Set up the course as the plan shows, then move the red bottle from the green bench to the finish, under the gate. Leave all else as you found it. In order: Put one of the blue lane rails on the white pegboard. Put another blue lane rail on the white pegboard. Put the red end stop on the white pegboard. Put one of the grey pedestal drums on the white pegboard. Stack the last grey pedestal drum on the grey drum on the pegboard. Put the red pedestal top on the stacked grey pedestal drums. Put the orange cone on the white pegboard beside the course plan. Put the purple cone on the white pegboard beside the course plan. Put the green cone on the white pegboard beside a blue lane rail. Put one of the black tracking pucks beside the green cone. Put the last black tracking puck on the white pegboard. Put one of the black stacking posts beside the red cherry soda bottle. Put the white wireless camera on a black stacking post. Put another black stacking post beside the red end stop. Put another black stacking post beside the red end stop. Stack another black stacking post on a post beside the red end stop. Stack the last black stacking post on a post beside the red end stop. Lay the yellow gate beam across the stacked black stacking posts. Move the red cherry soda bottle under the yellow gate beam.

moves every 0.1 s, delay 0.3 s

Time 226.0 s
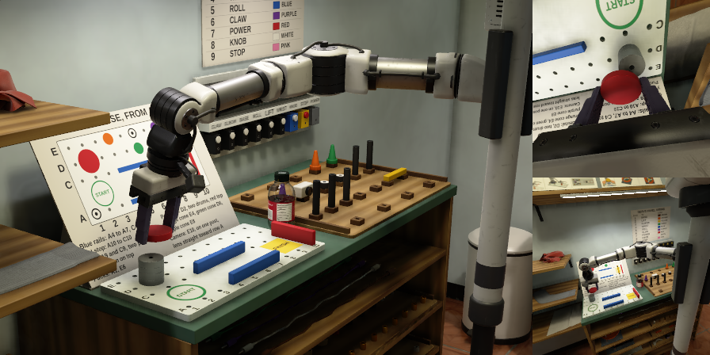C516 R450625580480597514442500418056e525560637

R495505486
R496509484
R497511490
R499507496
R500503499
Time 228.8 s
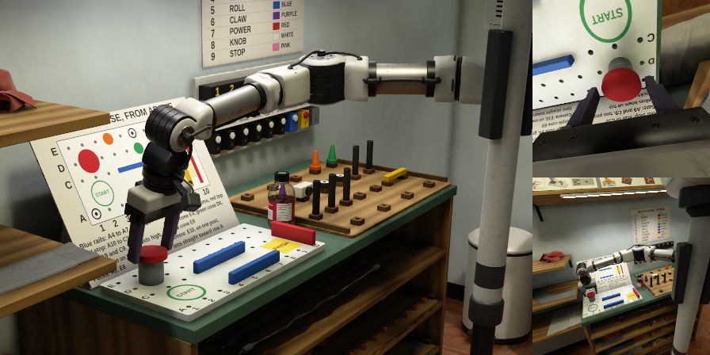C516 R448629575480597514442500418071e524564631

R524494553500502499500
R524498554500502499500
R524498554500502499500
R524499554500503500500
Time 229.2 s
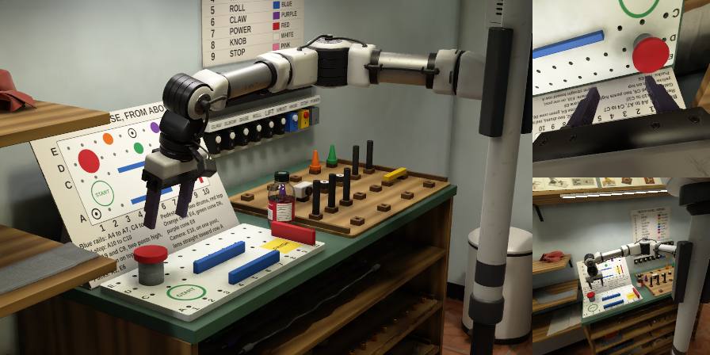C516 R455620591479597514442499419071e528558646

R524499554500503500500
R524499554500503499500
R524498553500503499500
R523498553
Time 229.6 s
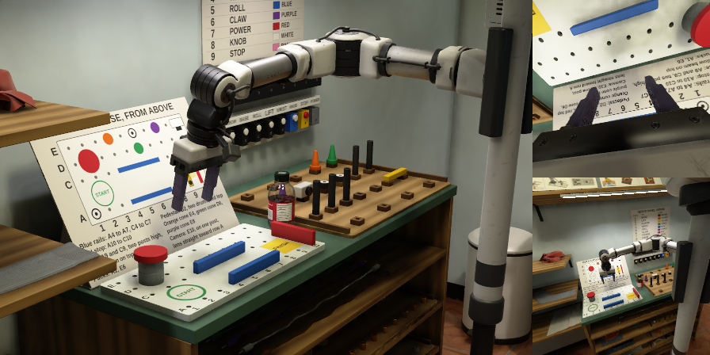C516 R464619613480597515439499421071e538556667

R523498554500502500500
R523499554500503500500e539502531
R524499553500503499500
R524499553500503499500
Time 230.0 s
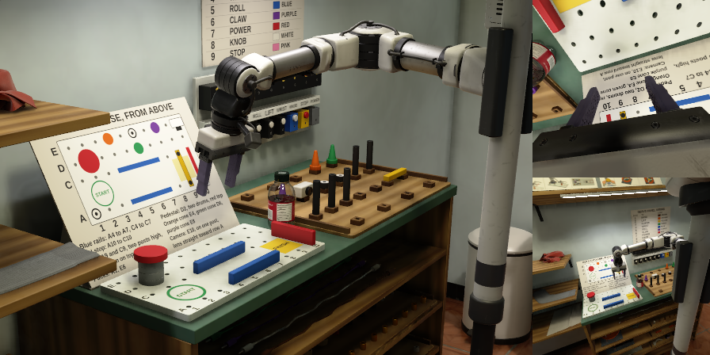C516 R474618635481597515437500423071e552554683

R523498554
R524499553500502500500
R524499554500503500500
R523499553500503500500
